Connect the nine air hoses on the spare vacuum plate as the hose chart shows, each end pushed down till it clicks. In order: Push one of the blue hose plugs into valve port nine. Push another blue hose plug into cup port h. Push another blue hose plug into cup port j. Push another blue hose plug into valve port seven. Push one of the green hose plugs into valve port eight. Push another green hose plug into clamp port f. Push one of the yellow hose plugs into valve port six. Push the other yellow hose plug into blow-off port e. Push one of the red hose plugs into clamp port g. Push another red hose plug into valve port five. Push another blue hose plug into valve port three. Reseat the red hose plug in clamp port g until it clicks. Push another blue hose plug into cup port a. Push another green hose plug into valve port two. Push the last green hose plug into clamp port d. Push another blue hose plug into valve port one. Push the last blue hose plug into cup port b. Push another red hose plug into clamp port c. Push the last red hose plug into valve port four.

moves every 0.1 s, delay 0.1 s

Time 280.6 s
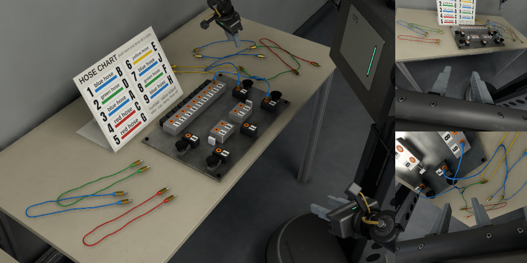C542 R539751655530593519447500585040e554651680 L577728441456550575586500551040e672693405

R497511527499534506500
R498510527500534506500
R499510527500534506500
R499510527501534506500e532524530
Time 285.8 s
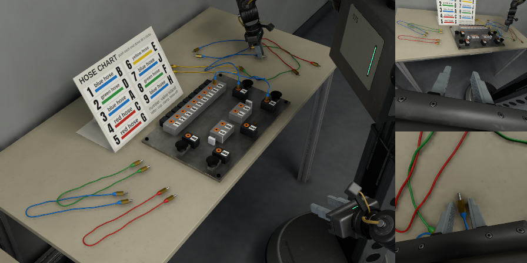C542 R576808720533594491472500404020e589694711 L577728441456550575586500551040e672692405

hold
hold
hold
hold
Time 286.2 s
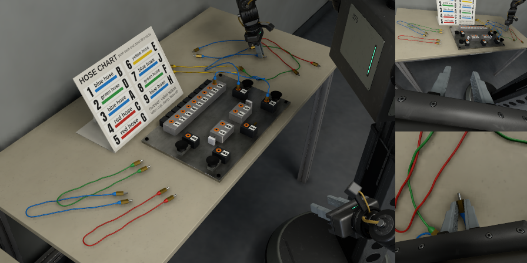C542 R576808720533594491472500404013e589694711 L577728441456550575586500551040e672692405

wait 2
R501495499500501500500
R502489497500503500500
R505486490500510500500
R509486483500517500500
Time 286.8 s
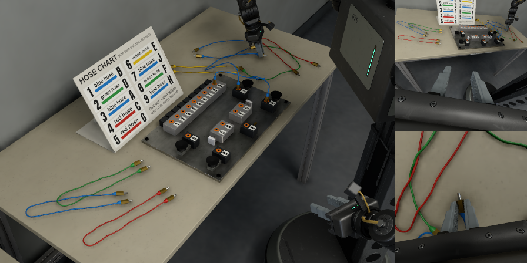C542 R576805719533594490470500405013e591693712 L577728441456550575586500551040e672692405

R513491474500525500500
R515496470499530500500
R516500467499533500500
R515501468499532500500
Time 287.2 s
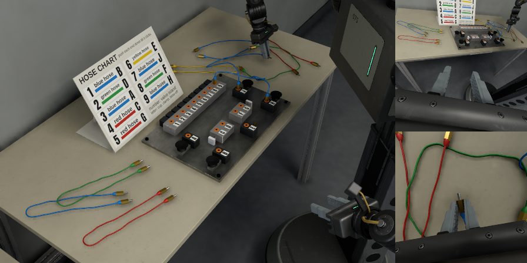C542 R581802709527594479439501421013e600689715 L577728441456550575586500551040e672692405

R514505471500529500500
R511510477500523500500
R507513485499515500500
R504513492499508501510
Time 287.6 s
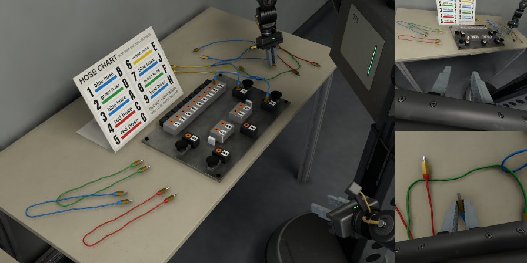C542 R586805699519594471415501447013e607687717 L577728441456550575586500551040e672692405

R501509498500503501505
hold
hold
R500499500499500500500
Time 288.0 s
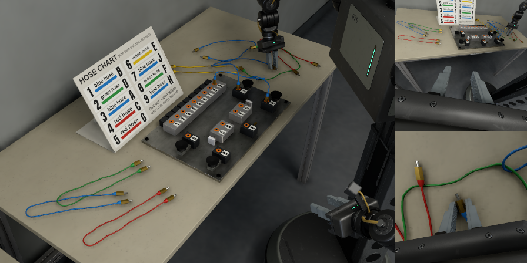C542 R587808697517594470413500451019e606687717 L577728441456550575586500551040e672692405

R500499500496500498500
R500499500493500496500
R500499500487500492500
R500498499481500489500
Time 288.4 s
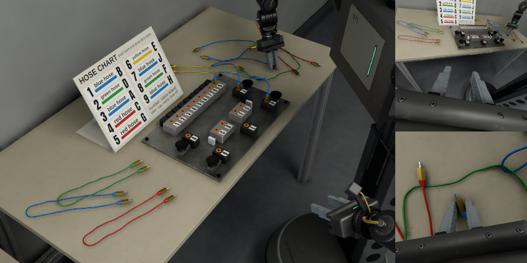C542 R587807697520591464413500451018e605688717 L577728441456550575586500551040e672692405

R500497500477500487500
R501498499475500486500
R502498499475500486500e452554470
R501499498477500487500
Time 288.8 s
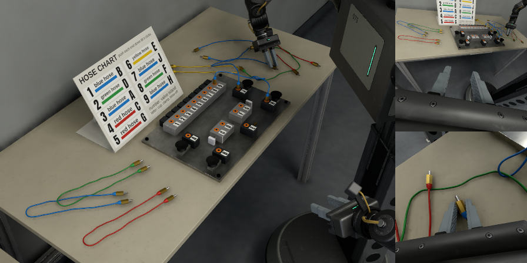C542 R587806697535571438413500451018e591698712 L577728441456550575586500551040e672692405

R498500497482500490500
R498499498488500493500
R500499499493499496500
hold
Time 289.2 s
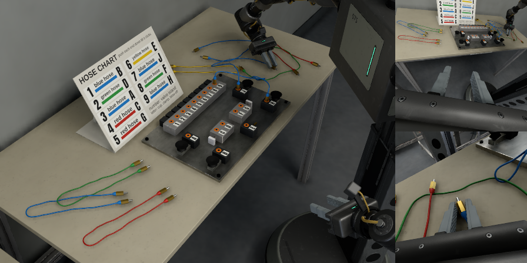C542 R587806697542551425413500452018e577718698 L577728441456550575586500551040e672692405

hold
hold
hold
R501502501
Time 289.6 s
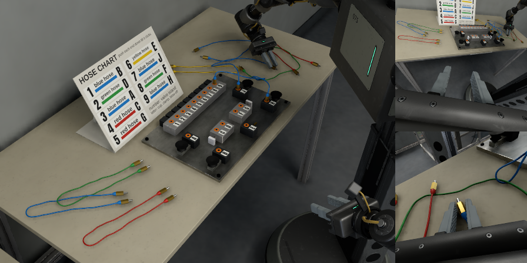C542 R587806697543549424413500451018e577720697 L577728441456550575586500551040e672692405

R501503502501500500482
hold
hold
hold
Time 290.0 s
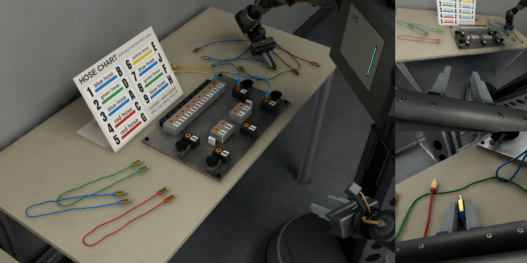C542 R587807697543550425413500451014e577721697 L577728441456550575586500551040e672692405

hold
hold
R499493500500500501500
R496484500501499501500
R487472501505496503500
